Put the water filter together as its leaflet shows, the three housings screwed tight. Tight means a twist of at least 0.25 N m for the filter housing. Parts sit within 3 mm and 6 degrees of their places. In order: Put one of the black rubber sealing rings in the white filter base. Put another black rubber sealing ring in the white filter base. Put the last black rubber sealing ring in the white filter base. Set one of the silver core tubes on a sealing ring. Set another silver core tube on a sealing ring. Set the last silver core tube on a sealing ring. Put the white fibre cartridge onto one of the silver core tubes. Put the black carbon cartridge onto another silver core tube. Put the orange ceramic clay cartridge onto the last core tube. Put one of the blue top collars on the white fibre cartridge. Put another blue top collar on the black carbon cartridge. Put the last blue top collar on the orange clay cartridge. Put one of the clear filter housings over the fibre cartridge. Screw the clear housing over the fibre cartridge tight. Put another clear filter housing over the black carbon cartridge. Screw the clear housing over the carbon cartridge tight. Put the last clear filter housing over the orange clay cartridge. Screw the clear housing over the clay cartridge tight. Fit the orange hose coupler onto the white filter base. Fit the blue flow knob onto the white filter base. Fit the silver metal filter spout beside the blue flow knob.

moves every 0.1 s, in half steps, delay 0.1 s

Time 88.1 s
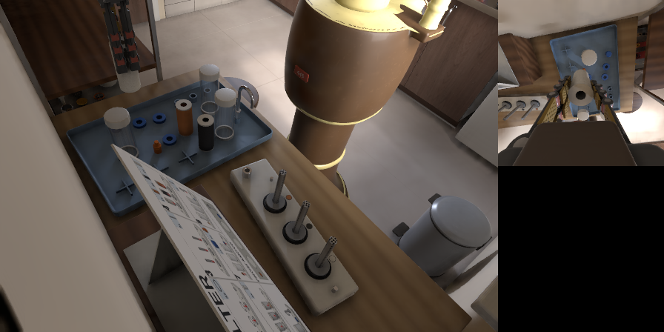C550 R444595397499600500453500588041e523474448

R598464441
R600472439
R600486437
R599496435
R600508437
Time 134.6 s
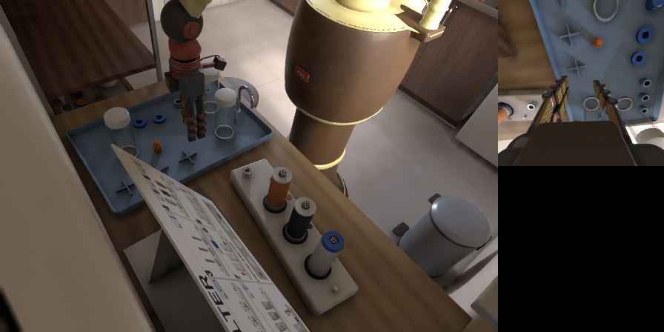C550 R471650408501600499453501588053e517492441

R424538588
R424538588
R429536581
R438530572
R450522556
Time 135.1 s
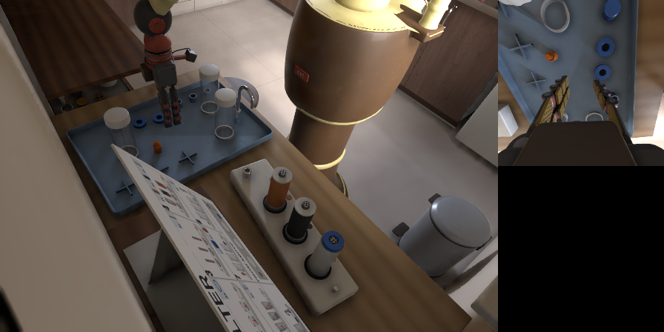C550 R452661430501600499453501588053e503503453

R467514537
R485506520
R495500507
hold
hold
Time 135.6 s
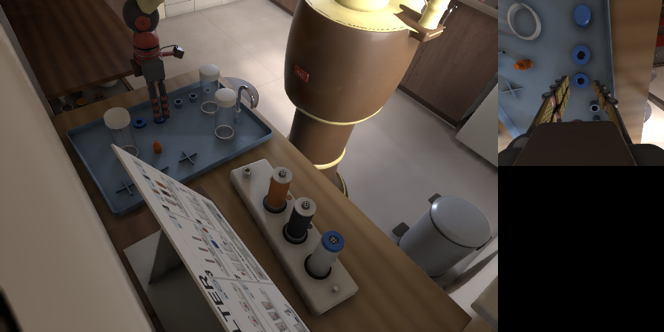C550 R444665439501600499453501588053e498507458

hold
hold
R502496502
R504496501
R504494499
hold
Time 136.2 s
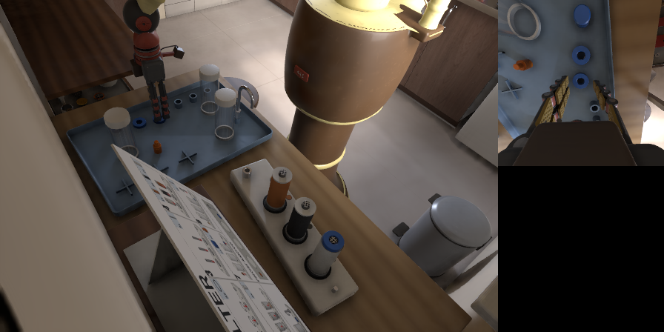C550 R444665439500600500453500588053e498507458

R504496499
hold
hold
R502512500
R502526502
